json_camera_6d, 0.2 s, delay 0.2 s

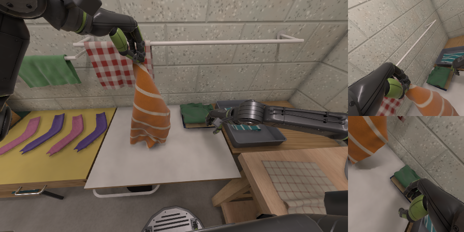R 184 57 571, -2 68 73, -34 -69 64, 37, tips 15 21 124, 21 73 125, 4 73 125, -12 73 122, -28 75 109. L -103 -161 336, 18 44 88, -48 82 -31, 0, tips 15 -48 120, 21 -55 125, 4 -57 124, -12 -53 121, -28 -55 109. Base. Head -8 45. Camera 587, 0 -71 -71
{"right": {"position": [0.184, 0.057, 0.571], "rotation": [-0.939, 0.236, -0.250, -0.343, -0.690, 0.638], "gripper": 0.037, "thumb": [0.015, 0.021, 0.124], "index": [0.021, 0.073, 0.125], "middle": [0.004, 0.073, 0.125], "ring": [-0.012, 0.073, 0.122], "little": [-0.028, 0.075, 0.109]}, "left": {"position": [-0.103, -0.161, 0.336], "rotation": [0.860, 0.362, -0.359, -0.476, 0.822, -0.312], "gripper": 0.000, "thumb": [0.015, -0.048, 0.120], "index": [0.021, -0.055, 0.125], "middle": [0.004, -0.057, 0.124], "ring": [-0.012, -0.053, 0.121], "little": [-0.028, -0.055, 0.109]}, "base": [0.000, 0.000, 0.000], "head": [-0.139, 0.785]}

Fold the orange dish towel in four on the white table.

{"right": {"position": [0.184, 0.057, 0.571], "rotation": [-0.939, 0.236, -0.250, -0.343, -0.690, 0.638], "gripper": 0.037, "thumb": [0.015, 0.021, 0.124], "index": [0.021, 0.072, 0.125], "middle": [0.004, 0.073, 0.125], "ring": [-0.012, 0.073, 0.122], "little": [-0.028, 0.076, 0.109]}, "left": {"position": [-0.079, -0.193, 0.311], "rotation": [0.708, 0.502, -0.496, -0.644, 0.747, -0.162], "gripper": 0.000, "thumb": [0.017, -0.056, 0.117], "index": [0.021, -0.047, 0.121], "middle": [0.004, -0.055, 0.123], "ring": [-0.012, -0.054, 0.121], "little": [-0.028, -0.055, 0.109]}, "base": [0.000, 0.000, 0.000], "head": [-0.142, 0.786]}
